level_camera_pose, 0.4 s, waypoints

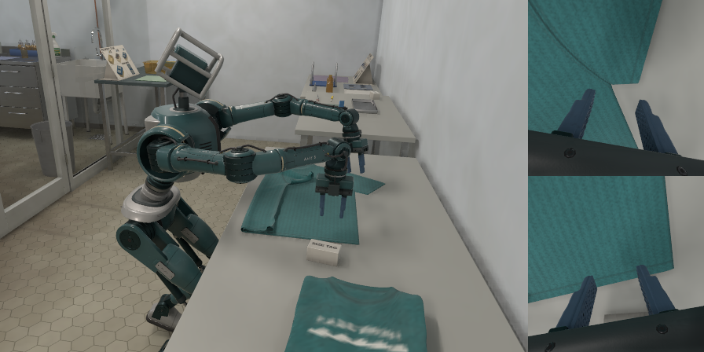R 230 587 1179, 1 100 0, 98 -1 -20, 50. L 378 579 1546, 19 97 -17, 70 -26 -66, 50. Base. Camera 1468, 1 37 93, 100 -3 0
R558647545501600500598499480050 L595645637519597483570474434050 B500500500

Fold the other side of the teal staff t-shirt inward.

L594645637 B575513483
